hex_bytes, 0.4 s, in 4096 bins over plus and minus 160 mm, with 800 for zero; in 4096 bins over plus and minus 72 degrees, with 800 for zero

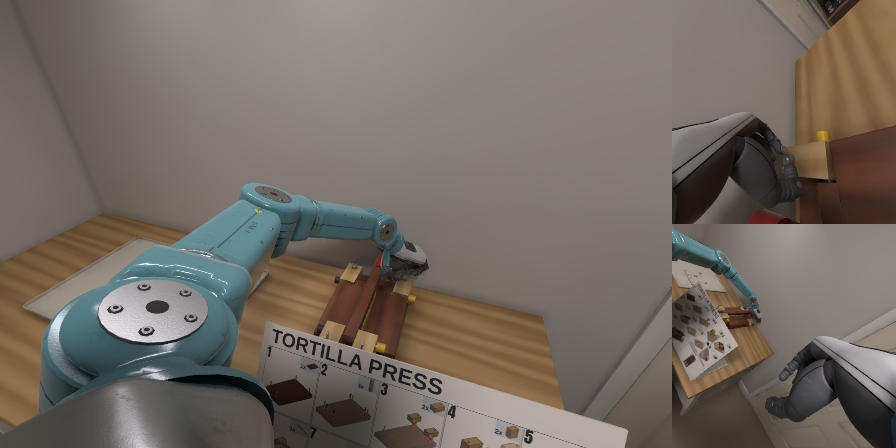R 426 28 -75, 0 100 0, 0 0 100, 17, tips 15 24 124, 15 69 125, 7 44 74. L 179 551 639, -6 97 23, -97 0 -25, 11, tips 20 -28 107, 17 -66 108, 7 -43 74. Base. Head 60 31. Camera 612, 0 52 86, 100 0 0

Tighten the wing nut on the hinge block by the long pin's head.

800800800800800800D1980080080080080080080080080080080080080C7F281EEA37EA7F07FF800800800800800800800800800800800
